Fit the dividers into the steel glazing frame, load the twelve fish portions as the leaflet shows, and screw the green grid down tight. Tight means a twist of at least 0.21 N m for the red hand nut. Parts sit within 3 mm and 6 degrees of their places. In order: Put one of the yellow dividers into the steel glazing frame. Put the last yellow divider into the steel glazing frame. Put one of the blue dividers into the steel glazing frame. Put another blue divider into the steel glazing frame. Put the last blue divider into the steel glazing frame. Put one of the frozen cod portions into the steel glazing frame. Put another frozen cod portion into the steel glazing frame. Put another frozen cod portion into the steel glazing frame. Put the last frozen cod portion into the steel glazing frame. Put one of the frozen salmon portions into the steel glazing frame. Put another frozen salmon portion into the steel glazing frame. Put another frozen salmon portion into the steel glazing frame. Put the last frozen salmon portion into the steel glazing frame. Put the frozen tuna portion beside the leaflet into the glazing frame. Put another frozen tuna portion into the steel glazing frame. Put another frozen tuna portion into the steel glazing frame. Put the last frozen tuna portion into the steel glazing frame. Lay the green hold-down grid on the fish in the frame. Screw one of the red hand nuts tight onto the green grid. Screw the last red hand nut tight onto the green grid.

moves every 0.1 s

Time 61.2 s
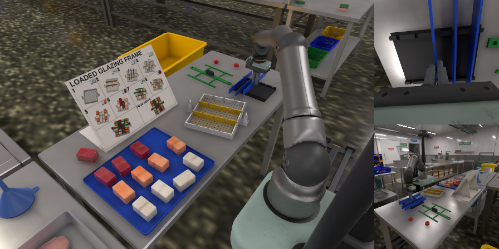C541 R584680540500600499421501561003e583593453

R487477484500499500500e491473486
R481481474500498500500
R475487466500496500500
R474492461500494500500
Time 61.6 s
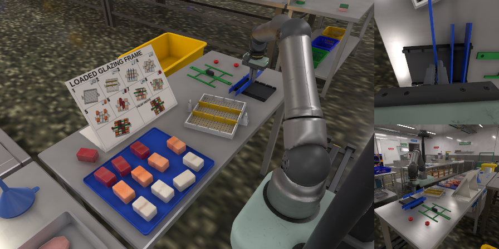C541 R576672529500600500419500559003e579579445

R473496458500493500500
R472497457499493500500
R473498459499493500500
R473499462500493500500
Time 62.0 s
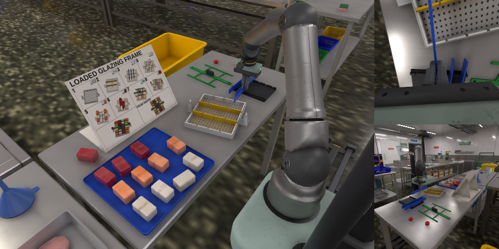C541 R564671511500600500413500549003e575565433

R473499463500493500500
R473499463500493500500
R473500463500494500500
R474503465500495500500
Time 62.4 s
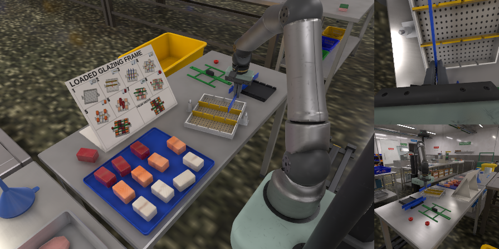C541 R553670494500600501408500540003e571557423

R478507470500497499500
R484509476500498500500
R490511484
R495512491
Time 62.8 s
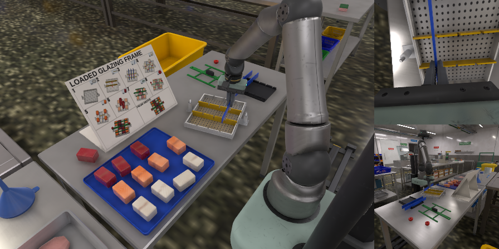C541 R545674483501600502407500537003e568555419

R497511496
R498509498
R500508499
R500506500
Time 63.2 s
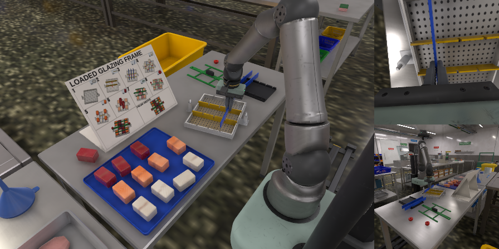C541 R544679482501600501407500537003e567556421

R500503500
R500501500
hold
hold
R500501500
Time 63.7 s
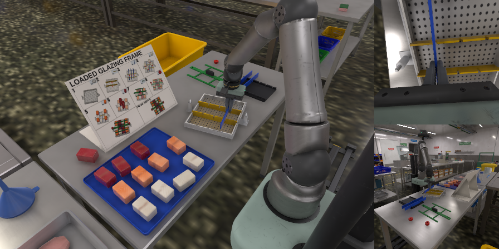C541 R544680482501600501407500537003e567556421

R499502500
R499504499
R499504498
R500505498
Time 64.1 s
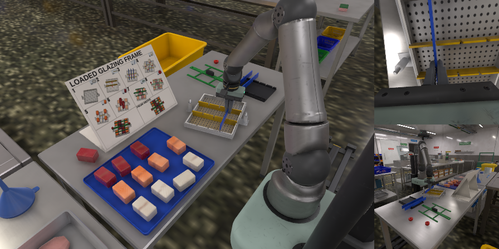C541 R544681481501600501407500537003e567557422

R500505499
R500505500
R500504500
R500502499
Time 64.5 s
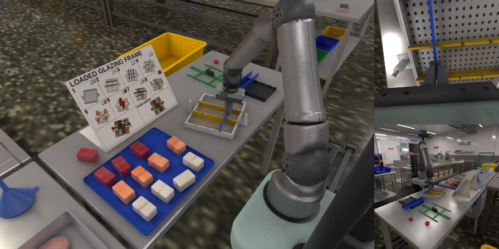C541 R544683481501600501407500537003e567558423

hold
R500500499
R500500500500500499500
hold
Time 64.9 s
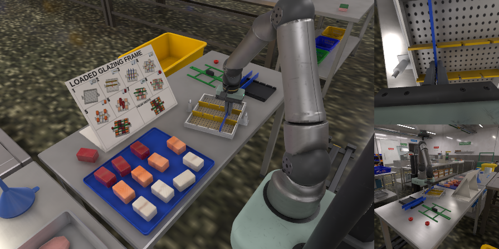C541 R544683481501600501407501537003e566558423

hold
R499501500
R499501500499500501500
R500501500
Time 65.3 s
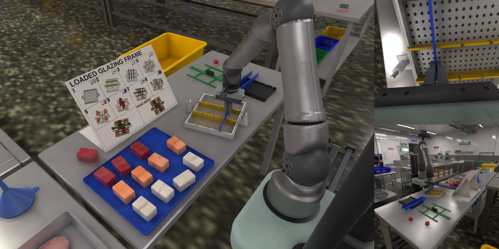C541 R544684481501600500407500537003e566558423

R500502500499500501500
R500503500
R501503500
R501502500
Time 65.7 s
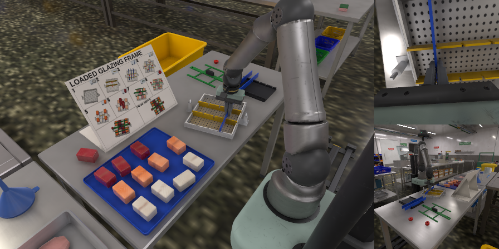C541 R544685481500600500407500537003e567559424

hold
hold
hold
R500502501
R500504501
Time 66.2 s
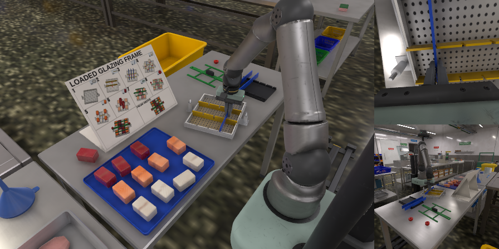C541 R544686481500600500407500537003e567559424

R500505501
R501505501
R500505501
R500504501
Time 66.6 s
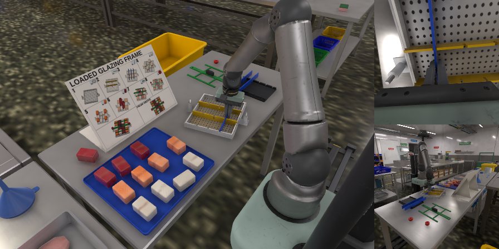C541 R544688481500600500407500537003e566560426

hold
hold
R500501500500500500514
R499500500500500500517
R499499500
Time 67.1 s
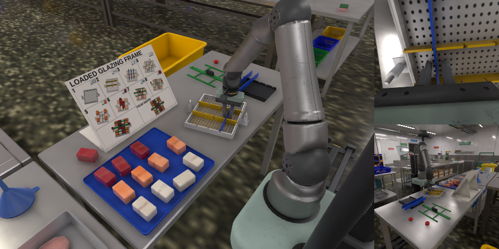C541 R544688481500600500407500537020e566560426

R499498500
hold
hold
hold
R500496499
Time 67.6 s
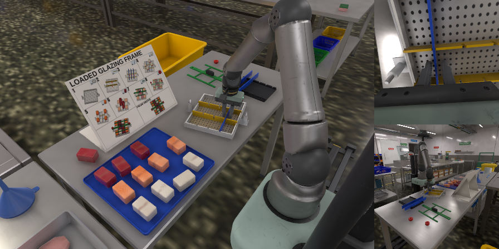C541 R544687481500600500407500537020e566560426

R500491499
R500485500
R501481503e500493490
R505479512
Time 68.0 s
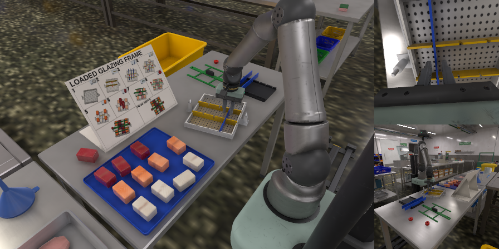C541 R544681482500600500407500537020e567557422

R509480522500501500500
R515485532499503500500
R518491539499505500500
R520496543500506500500
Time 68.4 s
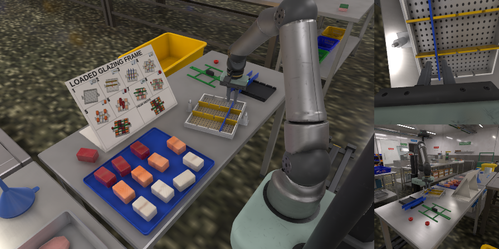C541 R550674495500600499409500541020e570560426

R521498543500507500500
R522500542500507500500
R523502542501507500500
R523501543501507500500
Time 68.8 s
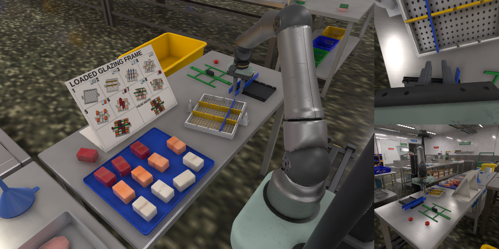C541 R559674514500600499414500551020e573569437

R523499543500507500500
R523500542500506500500
R523503541501506500500
R521505537501505500500
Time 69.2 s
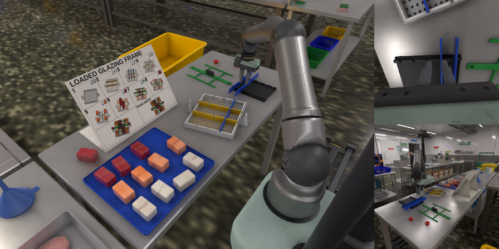C541 R569674533500600499419500559020e576584448

R518507534500503500500
R514510528
R510513521501501500500
R506513513
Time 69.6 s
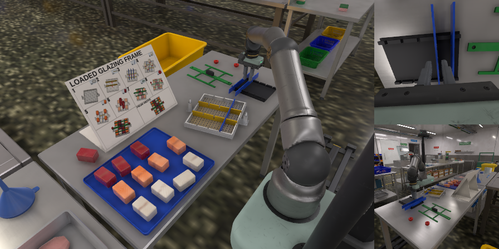C541 R576678545499600499421500561020e579601457

R504513507
R502513502
R500512500
R499511499
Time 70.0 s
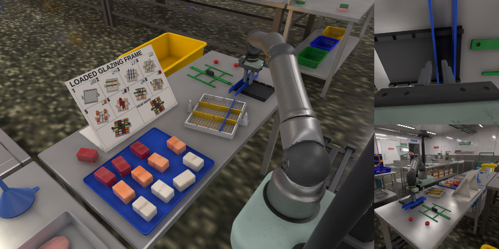C541 R577684547500600499421500562020e579605458

R500508500
R500504500
hold
hold
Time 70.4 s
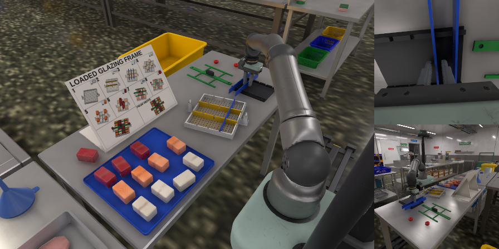C541 R577686547500600499421500562020e579606459

R500499500500500500480
R500500500
R500500500
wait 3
R500496500
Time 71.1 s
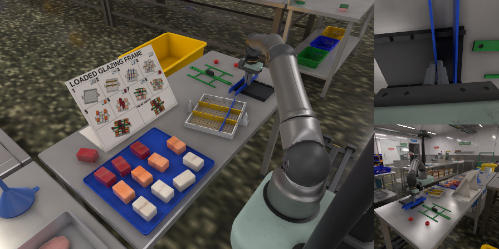C541 R577686547500600499421500562003e579606459

R500492501
R500489501
R499487500
R497482496
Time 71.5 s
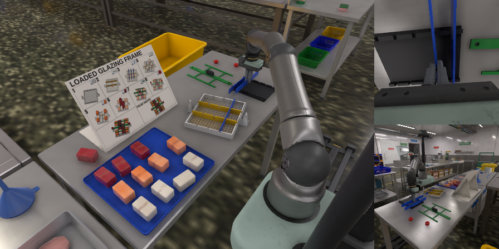C541 R577682547500600499421500562003e579604458

R493479490
R486481480500499500500
R479486471500497499500
R474491465500495499500
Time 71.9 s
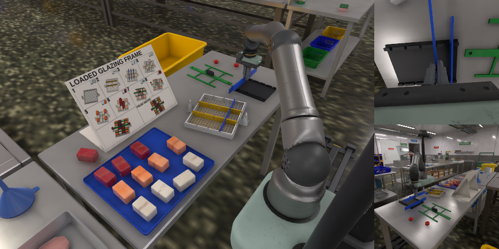C541 R571674539500600500420500560003e577589452

R471495462500494500500
R469496462500494500500e485466476
R468496461500493500500
R469496459500493500500
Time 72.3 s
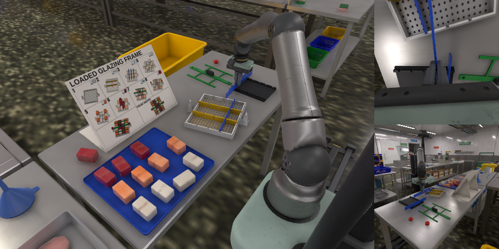C541 R557672522500600501414500552003e571573440

R471497458500493500500
R471498459499493500500
R469499459499493499500
R471499460500494499500
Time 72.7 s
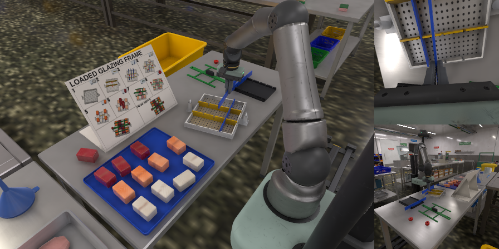C541 R544671503501600501409500542003e567563430

R473501463500495500500
R478504468500496500500
R482507474
R488510483
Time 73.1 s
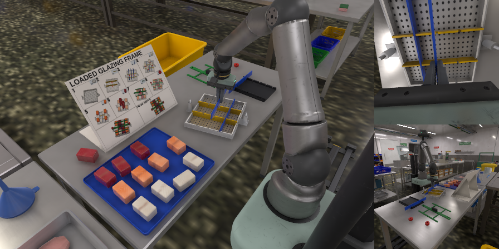C541 R534673489501600502407501537003e563558422

R494512491
R498511497
R499510500
R500509501
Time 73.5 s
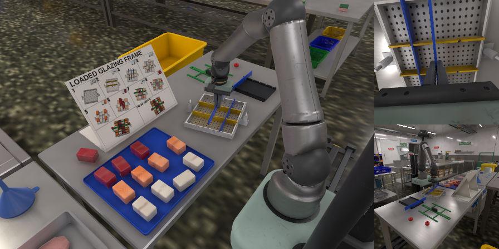C541 R532678486501600501407501537003e561559424

R500507501
R500503500
hold
R500500500
hold
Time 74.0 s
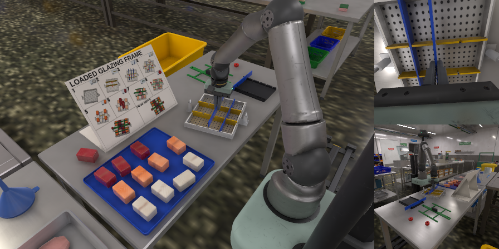C541 R532680486501600501407501537003e561560425

hold
R500501500
R499502500
R499502500
R500503500
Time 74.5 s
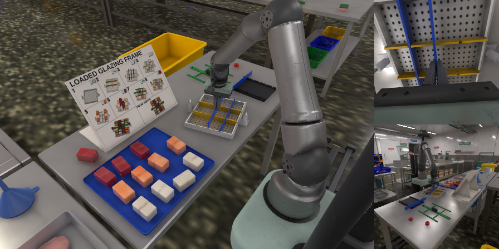C541 R532680486501600501407501537003e561560425

R500504500
R499504499
R499503499
R499503500
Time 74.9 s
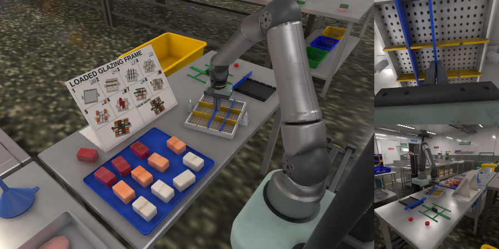C541 R532682486501600501407501537003e560561426

R499502500
R499501500
R499501499500501501500
R499501500499501501500
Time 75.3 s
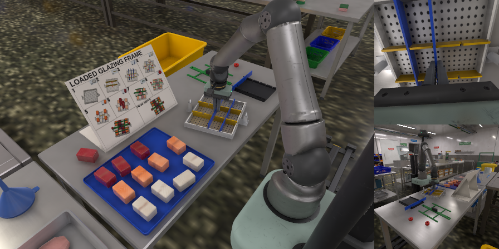C541 R532683486501600501407501537003e560561426

R499502501
R499502501499500501500
R499503501
R499504501499500501500
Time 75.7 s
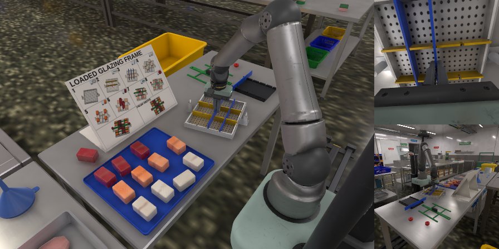C541 R532684486500600499407501537003e561562427

hold
hold
hold
R499503500
R499505500
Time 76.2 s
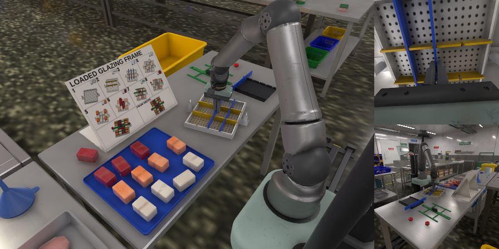C541 R532684486500600499407501537003e561563428

R499506500
R499505500
R499505500
R499504501
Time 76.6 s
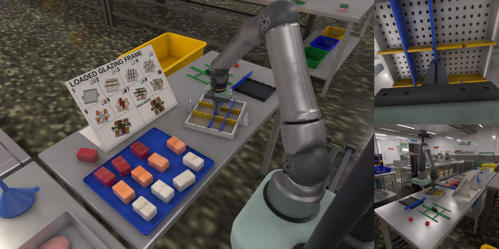C541 R532687486500600499407500537003e560564429

hold
hold
R499503500
R500504500
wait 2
R500502500500500500514
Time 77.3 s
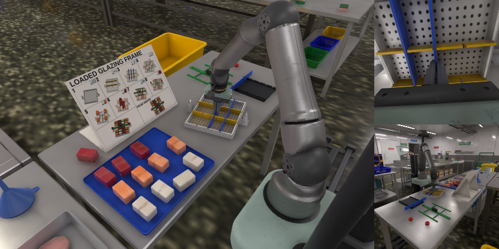C541 R532687486500600499407500537003e560564429

R500501500500500500517
R500499500
hold
hold
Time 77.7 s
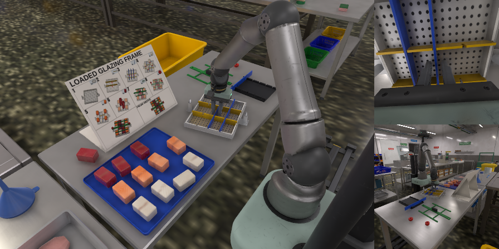C541 R532687486500600499407500537020e560564429

hold
R500496500
R500492500
R500486502
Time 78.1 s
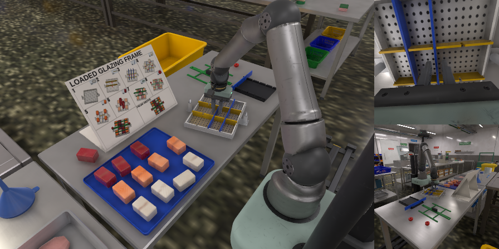C541 R532684486500600499407500537020e561563428

R502482506
R508481514
R514482524500501500500
R518486533500503500500e505507510
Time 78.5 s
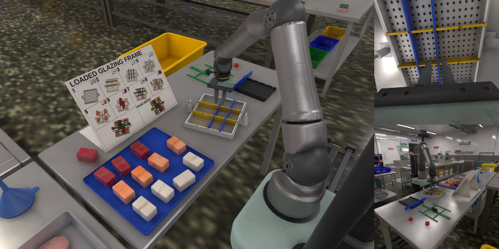C541 R536676494500600499408500538020e564561427

R520492538500505500500
R522497540500506500500
R524500540500507500500
R525502540500507500500
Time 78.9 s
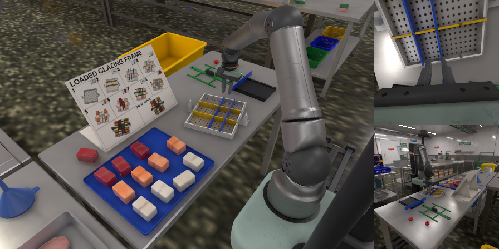C541 R546675512500600499412501547020e566568435

R526503541500507500500
R525502541501507500500
R524501541501507500500
R523500542501506500500
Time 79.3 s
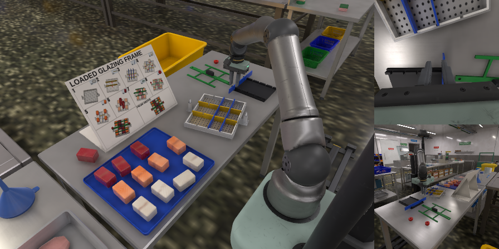C541 R557675530500600499417500556020e570581446

R523501543500506500500
R521503540500505500500
R520506535501503500500
R517509528501502500500
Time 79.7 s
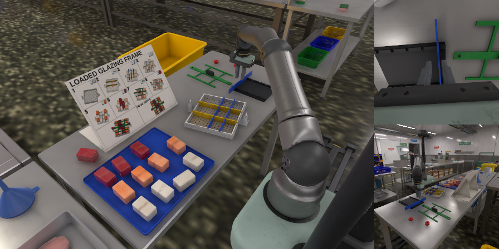C541 R566677546500600499421500561020e573600457

R512511522
R507512515
R504511509
R502512504
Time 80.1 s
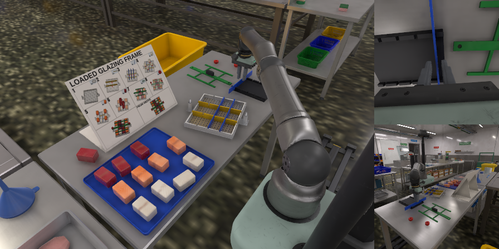C541 R569682552500600499421500562020e574619462

R501513502
R501510501
R500508501
R500505500
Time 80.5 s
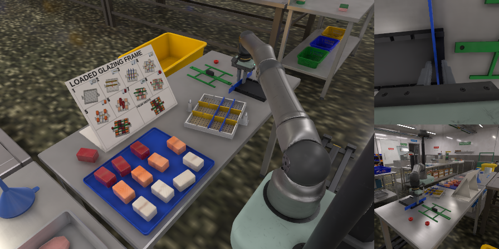C541 R569686552500600499421500562020e574622462

R500502500
hold
hold
R499500500500500500480
hold
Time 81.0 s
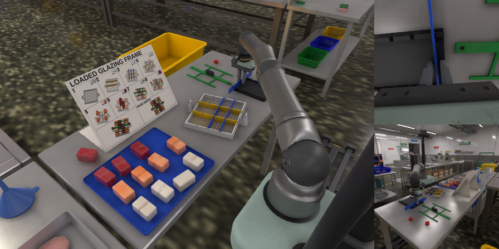C541 R569687552500600499421500562003e574622462

R500500500
hold
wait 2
R500496500
R501493500
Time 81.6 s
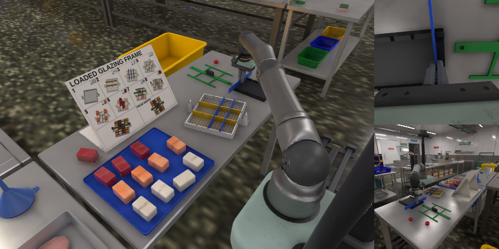C541 R569685552500600499421500562003e574622462

R501489500
R500487500
R498483497
R494481492
